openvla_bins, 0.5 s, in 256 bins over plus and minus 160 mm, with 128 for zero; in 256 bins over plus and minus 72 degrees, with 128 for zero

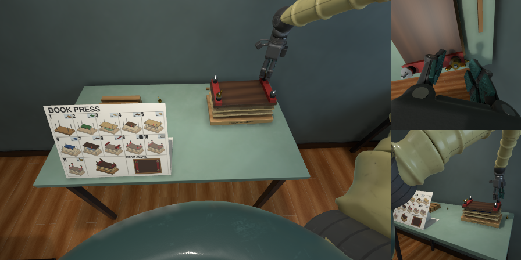R 341 -277 896, 1 62 79, 44 -71 55, 54. Head -14 52. Camera 723, 0 -62 -78

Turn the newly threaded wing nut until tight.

128 128 127 127 65 48 123 128 128
